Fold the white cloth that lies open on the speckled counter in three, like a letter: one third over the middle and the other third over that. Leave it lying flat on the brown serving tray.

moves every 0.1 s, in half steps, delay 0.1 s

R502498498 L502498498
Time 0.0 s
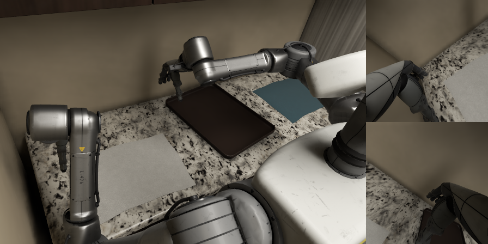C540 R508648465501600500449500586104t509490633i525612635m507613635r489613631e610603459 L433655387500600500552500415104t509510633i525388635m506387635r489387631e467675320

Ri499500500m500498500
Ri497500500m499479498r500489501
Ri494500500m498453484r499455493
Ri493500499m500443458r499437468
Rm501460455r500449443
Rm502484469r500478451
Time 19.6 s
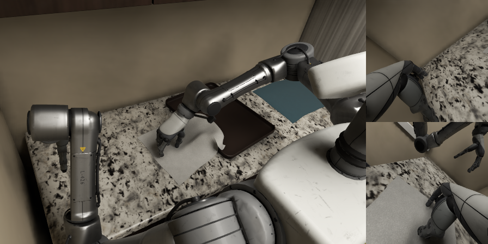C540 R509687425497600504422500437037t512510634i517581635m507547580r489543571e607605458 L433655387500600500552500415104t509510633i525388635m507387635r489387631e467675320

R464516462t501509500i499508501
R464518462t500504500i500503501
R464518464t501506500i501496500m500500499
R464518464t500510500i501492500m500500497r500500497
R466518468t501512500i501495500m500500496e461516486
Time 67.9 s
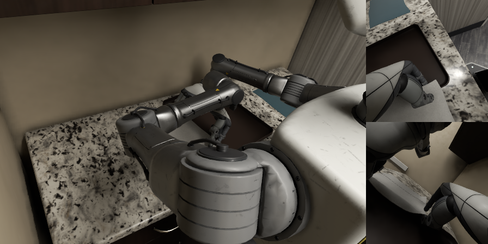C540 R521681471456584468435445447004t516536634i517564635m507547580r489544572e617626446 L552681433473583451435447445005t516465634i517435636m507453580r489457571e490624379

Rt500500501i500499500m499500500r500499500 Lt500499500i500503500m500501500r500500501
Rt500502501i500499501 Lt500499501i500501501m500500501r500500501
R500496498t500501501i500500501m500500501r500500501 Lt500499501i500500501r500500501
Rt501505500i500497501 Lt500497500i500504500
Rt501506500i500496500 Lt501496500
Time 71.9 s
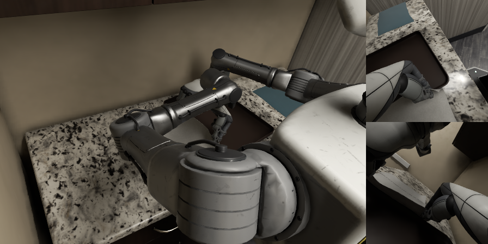C540 R522678472462588473431453445000t517545636i517559636m507548568r489547560e621622448 L553678434479588456432455443000t517459635i519443636m507452568r489453560e486625377

Rt503525490 Lt503475490
Rt503525490 Lt503475490
Rt503525490 Lt503475490
Rt503525490 Lt503475491
Rt503525490 Lt503475491
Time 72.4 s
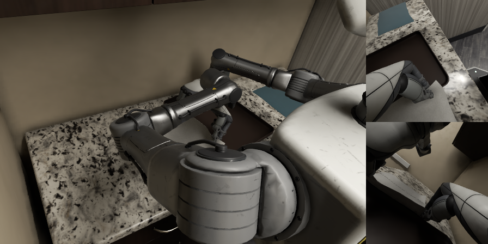C540 R522678472462588473431453445000t517545635i517559636m507548568r489547560e621622448 L553678434479588456432455443000t517459635i519443636m507452568r489453560e486625377

Rt503525490 Lt503475490
Rt503525490 Lt503475490
Rt503524490 Lt503475490
Rt503524490 Lt503475490
Rt503524490 Lt503475490
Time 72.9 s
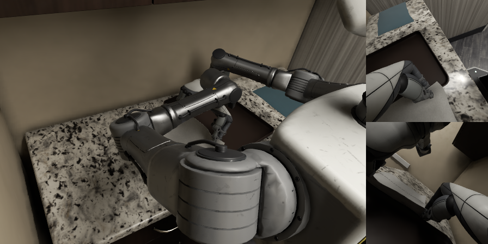C540 R522678472462588473431453444000t518545635i517559636m507548568r489547560e621622448 L553678434479588456432455443000t517459636i519443636m507452568r489453560e486625377

Rt503524490 Lt503475490
Rt503525490 Lt503475490
Rt503524490 Lt503475490
Rt503525490 Lt503475490
Rt503525490 Lt503475490
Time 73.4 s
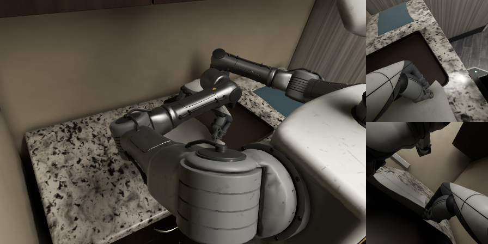C540 R522678472462588473431453445000t517545635i517559636m507548568r489547560e621622448 L553678434479588456432455443000t517459635i519443636m507452568r489453560e486625377

Rt503525490 Lt503475490
Rt503524490 Lt503475490
Rt503524490 Lt503475490
Rt503525490 Lt503475490
Rt503525490 Lt503475490
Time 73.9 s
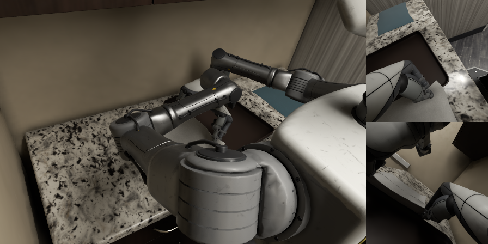C540 R522678472462588473431453444000t517545635i517559636m507548568r489547560e621622448 L553678434479588456432455443000t517459635i519443636m507452568r489453560e486625377

Rt503525491 Lt503475490
Rt503525491 Lt503475490
Rt503525490 Lt503475490
Rt503524490 Lt503475490
Rt503524490 Lt503475490
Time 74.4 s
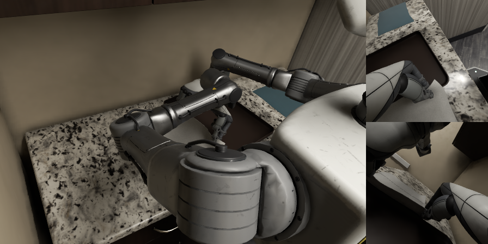C540 R522678472462588473431453445000t518545636i517559637m507548568r489547560e621622448 L553678434479588456432455443000t517459635i519443636m507452568r489453560e486625377

Rt503524490 Lt503475490
Rt503524490 Lt503475490
Rt503524490 Lt503475490
Rt503524490 Lt503475491
Rt503524490 Lt503475491
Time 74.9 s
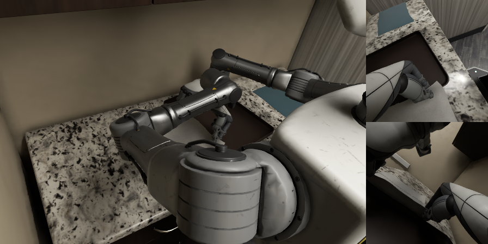C540 R522678472462588473431453445000t518545635i517559636m507548568r489547560e621622448 L553678434479588456432455443000t517458635i519443636m507452568r489453560e486625377

Rt503524490 Lt503475491
Rt503524491 Lt503475490
Rt503524491 Lt503475490
Rt503524490 Lt503475490
Rt503524490 Lt503475490
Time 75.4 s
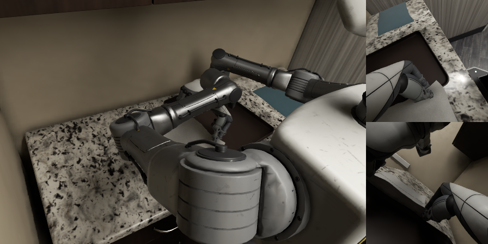C540 R522678472462588473431453444000t518545635i517559637m507548568r489547560e621622448 L553678434479588456432455443000t517458636i519443636m507452568r489453560e486625377

Rt503524490 Lt503475490
Rt503524490 Lt503475490
Rt503524490 Lt503475490
Rt503524490 Lt503475490
Rt503524491 Lt503475490
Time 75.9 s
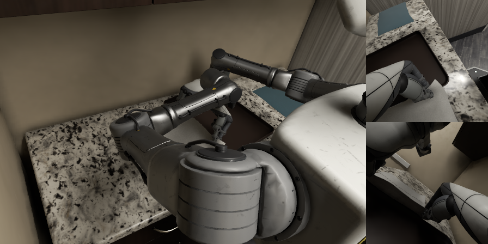C540 R522678472462588473431453444000t518545635i517559637m507548568r489547560e621622448 L553678434479588456432455443000t517458635i519443636m507452568r489453560e486625377

Rt503524490 Lt503475490
Rt503524490 Lt503475490
Rt503524490 Lt503475490
Rt503524490 Lt503476490
Rt503524491 Lt503476490
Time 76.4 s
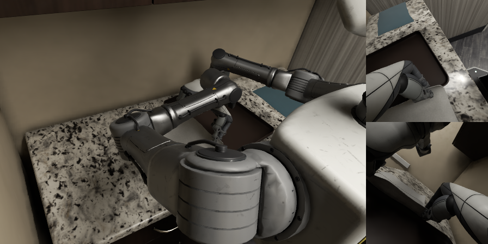C540 R522678472462588473431453444000t518545635i517559637m507548568r489547560e621622448 L553678434479588456432455443000t517458635i519443636m507452568r489453560e486625377

Rt503524491 Lt503476491
Rt503524490 Lt503475491
Rt503524490 Lt503475491
Rt503524490 Lt503475491
Rt503524490 Lt503476490
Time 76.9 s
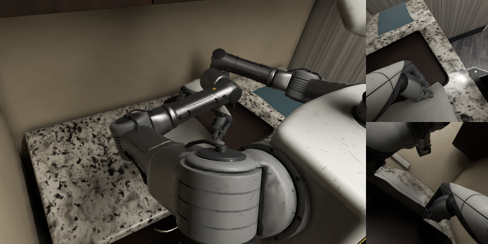C540 R522678472462588473431453445000t518545635i517559637m507548568r489547560e621622448 L553678434479588456432455443000t517458636i519443636m507452568r489453560e486625377

Rt503524490 Lt503476490
Rt503524490 Lt503476490
Rt503524490 Lt503475491
Rt503524491 Lt503475491
Rt503524491 Lt503475491
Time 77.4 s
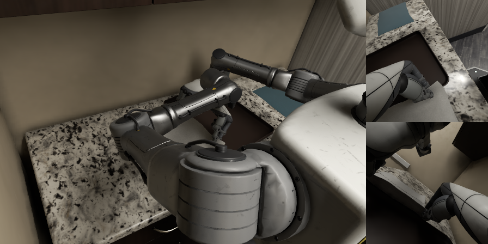C540 R522678472462588473431453444000t518546635i517559637m507548568r489547560e621622448 L553678434479588456432455443000t517458635i519443636m507452568r489453560e486625377

Rt503524490 Lt503476490
Rt503524490 Lt503476490
Rt503524490 Lt503476490
Rt503524490 Lt503475491i503523490
R500482496508500492500t503524490 L498486498508500492500t503475491
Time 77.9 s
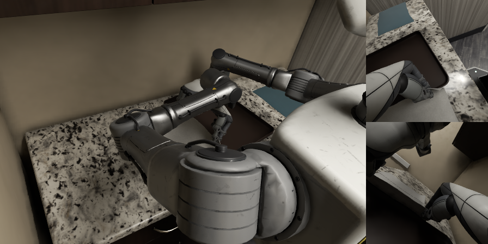C540 R522678472462588473431453445000t518546635i517559637m507548568r489547560e621622448 L553678434479588456432455443000t517458635i519444636m507452568r489453560e486625377

R500462496517500481500t503524490 L494464500517500481500t503475491
R510452505522500473500t503524490 L503456510522500473500t503475490
R527462522524500471500t503523490 L523464523524500471500t503475490
R544476539524500471500t503523490 L542478538524500471500t503475490
R553486549522500471500t503523491 L551488549524500471500t503475490
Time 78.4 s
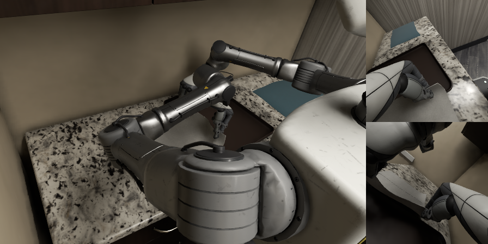C540 R527671476480597488424477439000t518546635i517560637m507548568r489547560e626610454 L556670438497596472425479437000t517459636i518444636m507452568r489453560e482629372

R553492551522500473500t503523491e499452516 L553496553524500469500t503475490
R551494549524498473500t503523491 L553500551524500469500t503475490
R553492549524498473500t503523491 L551498547524500469500t503474490
R553492549522500473500t503523491 L553492549526498470500t503474490
R555490551521500475500t503523491 L555490549526498470500t503474490
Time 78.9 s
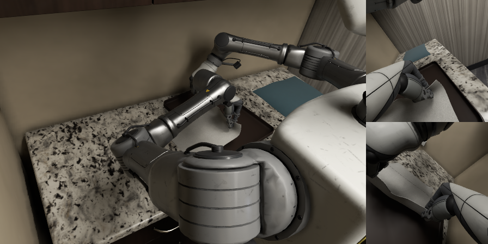C540 R540669489502600507423506437000t518547635i517560637m507548568r489547560e628601456 L570670452521597489423509437000t517459636i518445636m507452568r489453560e489635371

R553490551519500475500t503523491 L557490549526498470500t503474490
R553484551521500475500t503523491 L557486549526500470500t503474490
R553478547521500477500t503522491 L555480549524500471500t503474490
R549472541519500477500t503522491e496468506 L549474543524498471500t503474490e535496516
R540472532517500479500t502522491 L540472532524498473500t503474490e513486517
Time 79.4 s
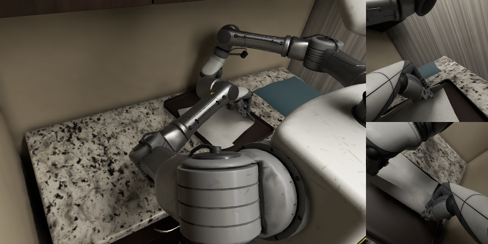C540 R557665506525593525427536441000t518547635i517561637m507548568r489547560e629592458 L587666468548587511431545443000t517459636i518445636m507452568r489453560e503639373

R527476518513500485500t502522491 L523478519519498481500t503474490e501484516
R510488505t502522491 L508488508509498489500t503474490
Rt502522491 Lt503474490
Rt502522491 Lt503474490
Rt502522491 Lt503474490
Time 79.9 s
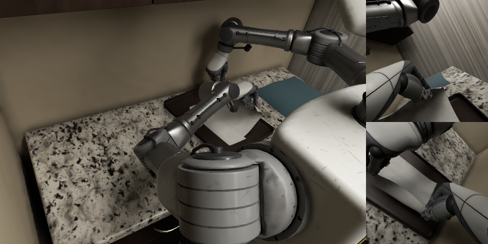C540 R562662510533589532431546444000t518547635i517561637m507548568r489547560e629590459 L592662472557580520438558447000t517460636i518445635m507452568r489453560e502637375

Rt502522491 Lt503474490
R500496496t502522491 Lt503474490
Rt502522491 Lt503474490
Rt502522491 Lt503474490
Rt502522491 Lt503474490
R500498496t502522491 Lt503474490
Rt502522491 Lt503474490
Rt502522491 Lt503474490
Rt502522491 Lt503474490
Rt502522491 Lt503474490
Rt502522491 Lt503474490
Rt502522491 Lt503474490
Rt502522491 L500498494t503474490
R483500481502500496500t502522491 L485502483498500502500t503474490
R464504462504500494500t502522491 L466504468t503474490
R447500451t502522491 L449500453498500502500t503474490
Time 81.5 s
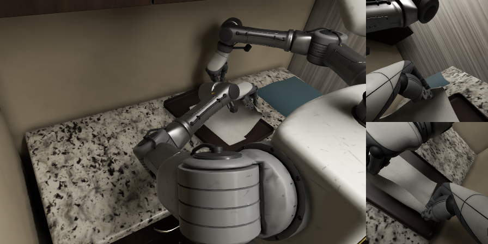C540 R561662509534589532431546444000t518547635i517561637m507548568r489547560e629590459 L591662471556580520437557447000t517459636i518445635m507452568r489453560e501638374

R443494449502500498500t502522491 L443496447496502504500t503474490
R443500449t502522491 L447500447496502504500t503474490
R447512451t502522491 L451512449496500502500t503474490
R451526455t502522491 L453530451496500502500t503474490
R455538459t502522491e459522492 L455540455496502504500t503474490
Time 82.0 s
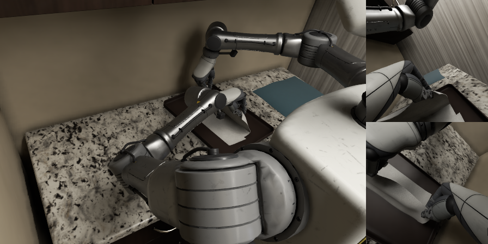C540 R546664496536587533432549445000t518547635i517561637m507548568r489547560e619593458 L576664458554582518436554445000t517459636i518445636m507452568r489453560e485643361

R462548462t502522491 L464548462496502504500t503474490
R468552470t502522491 L470548470496500504500t503474490
R479548477t502522491 L481546477t503474490
R485538485t502522491 L489536483t503474490
R491528488t502522491 L495528488t503474490
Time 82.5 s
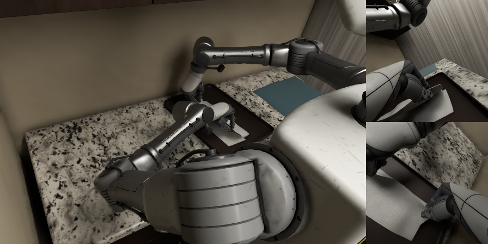C540 R538676489536587533432549445000t518547635i517561637m507548568r489547560e613599456 L568676450551584516434551444000t517459636i518445636m507452568r489453560e481646354

R496520492t502522491 L496520492t503474490
R498510496t502522491 L498510494t503474490
Rt502522491 L500504496t503474490
Rt502522491 Lt503474490
Rt502522491 Lt503474490
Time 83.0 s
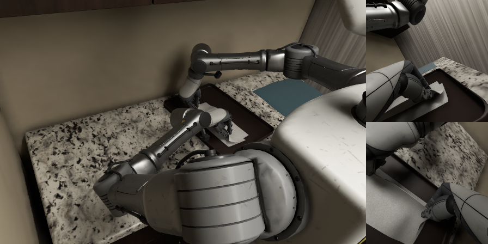C540 R536681488536587533432549445000t518547635i517561637m507548568r489547560e612602455 L567681449551584516434551444000t517459636i518445636m507452568r489453560e482647352

Rt502522491 Lt503474490
Rt502522491 Lt503474490
Rt502522491 Lt503474490
Rt502522491 Lt503474490
R502498498t502522491 Lt503474490
Rt502522491 Lt503474490
Rt502522491 Lt503474490
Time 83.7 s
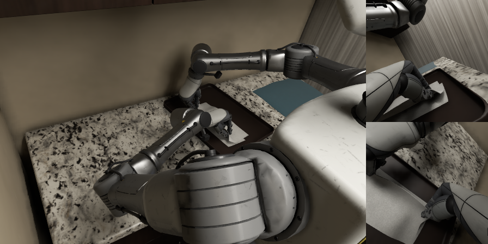C540 R537681488536587533432549445000t518547635i517561637m507548568r489547560e612602455 L567681449551584516434551444000t517459636i518445636m507452568r489453560e482647352

Rt502522491 Lt503474490
Rt502522491 Lt503474490
Rt502522491 Lt503474490
Rt502522491 Lt503474490
Rt502522491 Lt503474490
Rt502522491 Lt503474490
Rt502522491 Lt503474490
Rt502522491 Lt503474490
Rt502522491 Lt503474490
Rt502522491 Lt503474490
Rt502522491 Lt503474490
Rt502522491 Lt503474490
Rt502522491 Lt503474490
Rt502522491 Lt503475490
R500496498t502518493i504476491m500500501r500499501 L502496498t503478491i504518492m500500501r500501501
R502492498t501509496i503485495m500500504r500498505 L502494498t502487495i502509496m500501506r500502505
R502492496t500499499i501494498m500498509r500497508 L502494498t500496498i500500499m500499508r500503508
R500494494t499495500i499498499m500499508r500500507 L500494496t500500499i499496500m500501510r500500507
R496494492t499497499i499496498m500500507r500499506 L495494490m500501507r500501506
R489494489t499497499i499498498m500500504 L489496487t500501500i500496500
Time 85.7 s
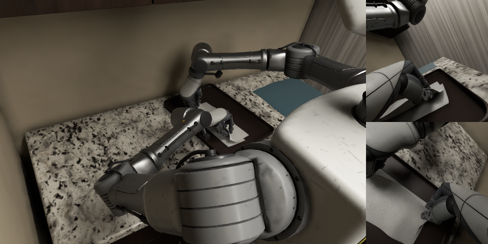C540 R537680487536587533432549445000t517543635i518560637m507547577r489545568e612602455 L567680449551584516434551444000t517459634i517441636m507453578r489455568e481647352

R483492483t500497499m500500503 L483494483t500503500i500496500
R479490477t499497500i499502499 L477492479
R476482475502500500500t499496500i499504500 L477484477498502502500t499503500i499498500
R476470475i499505500 L476470475i499498500
R481448479496500504500t499497500i499505501 L480448475496500504500t499503500i499497500
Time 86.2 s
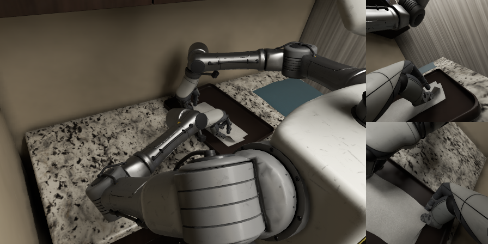C540 R532677483536587534432549445000t516538634i517561635m507547580r489544571e609601455 L562678445551585515433550444001t516462634i517437636m507453580r489457571e475646348

R485426479491500511500t499497500i499505500e507468510 L484430473491500511500t500503500i500497500
R485410481485500519500t499496500i499505500e517460513 L492414470483500519500t500503500i500497500
R485404481479500523500 L498406468479500525500
R485404487477500525500t500497500i500503500 L502406468479500525500t499503500i499497500
R485416491479500523500t499495500i500506500 L504416470479500523500t499505500i499494500
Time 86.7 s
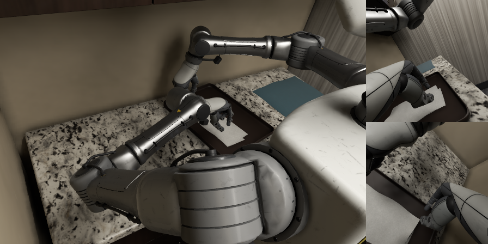C540 R527660478525593525428535441008t516533634i517567635m507547581r489544571e614593458 L559660438540591506429535440006t516466634i517433635m507453580r489457571e469639352

R490442495485500517500t499492500i500509500 L505440478485502517500t499508500i500491500
R496472496t498490500i499511500 L503470488492502508500t499510500i500490500
Rt498490500i499511501 L500492494t498511500i500489500
R498498496t498489500i499510501 Lt498511500i499489500
Rt498489500i500510500 Lt498511500i499489500
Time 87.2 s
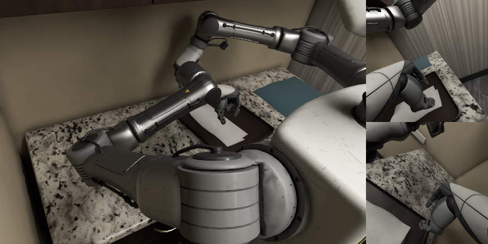C540 R524648477513598516424520438028t514520634i516582636m507547580r489544571e617590459 L559648433528596497425520437027t514479635i516419635m507453580r489457571e466629360

Ri501507500 Lt499509499i500492500
hold
Ri500502500
hold
hold
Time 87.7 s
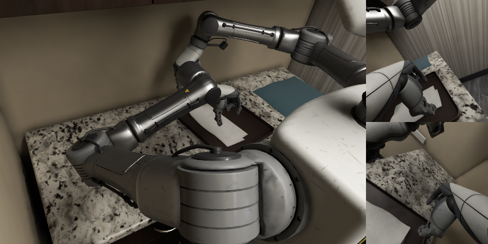C540 R524648477513598516424520438042t512511634i516591636m507547580r489544571e617590459 L559648433528596496425520437042t512489634i516409635m507453580r489457571e466629360

hold
hold
hold
hold
hold
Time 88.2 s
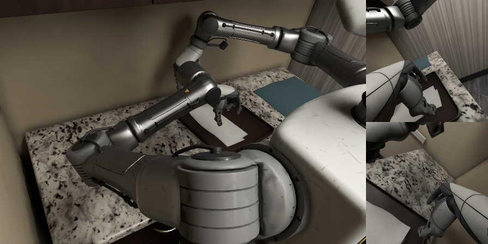C540 R524648477513598516424520438042t512511634i516591636m507547580r489544571e617590459 L559648433528596496425520437042t512490634i516409635m507453580r489457571e466629360

hold
hold
hold
hold
hold
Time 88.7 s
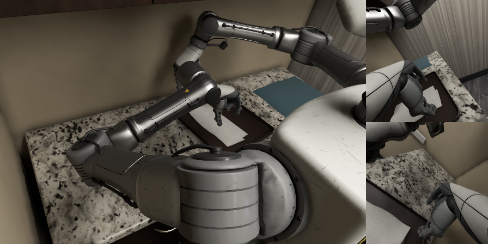C540 R524648477513598516424520438042t512511634i516591636m507547580r489544571e617590459 L559648433528596496425520437042t512490634i516409635m507453580r489457571e466629360

done
